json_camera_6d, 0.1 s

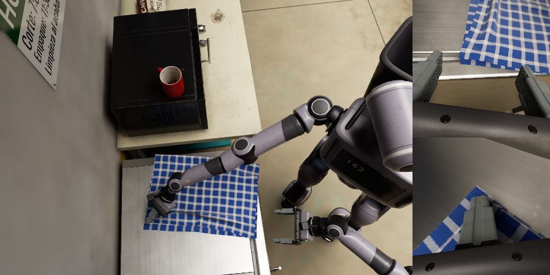R -226 331 1371, -54 77 33, -70 -64 33, 0. L 264 326 1247, -80 14 58, 13 -91 40, 94. Camera 2242, -6 -41 -91
{"right": {"position": [-0.226, 0.331, 1.371], "rotation": [-0.466, 0.055, -0.883, -0.698, -0.636, 0.328], "gripper": 0.000}, "left": {"position": [0.264, 0.326, 1.247], "rotation": [-0.585, -0.397, -0.707, 0.129, -0.907, 0.401], "gripper": 0.094}}

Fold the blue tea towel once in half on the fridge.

{"right": {"position": [-0.227, 0.337, 1.368], "rotation": [-0.475, 0.010, -0.880, -0.647, -0.682, 0.341], "gripper": 0.000}, "left": {"position": [0.264, 0.326, 1.247], "rotation": [-0.585, -0.397, -0.707, 0.130, -0.907, 0.401], "gripper": 0.094}}
